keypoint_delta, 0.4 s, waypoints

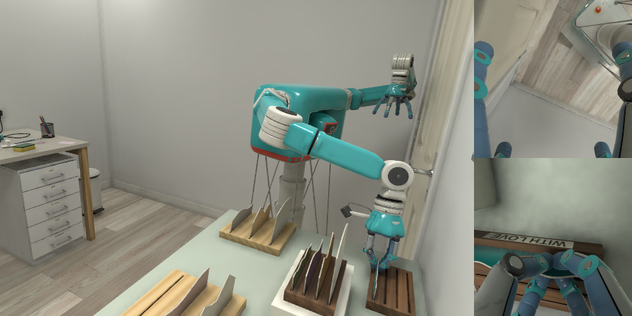R 353 412 593, -9 97 -21, 94 15 29, 2, tips 0 -8 123, 7 0 123, 0 8 123, -8 0 123. L 676 131 1266, 0 100 0, -70 0 -71, 126, tips 0 73 123, 73 0 123, 0 -73 123, -73 0 123. Base. Camera 451, 1 28 96, 100 -5 0

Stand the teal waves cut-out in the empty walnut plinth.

R500500501485497495515502505t500490499i511500499m500510499r490500499
